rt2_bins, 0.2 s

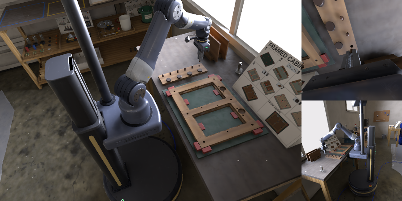R 552 261 80, 0 0 -100, 2 100 0, 8. Base. Camera 5 -637 846, 14 66 -74, 94 -32 -10

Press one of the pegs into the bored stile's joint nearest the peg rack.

0 128 128 129 128 128 128 254 128 128 128
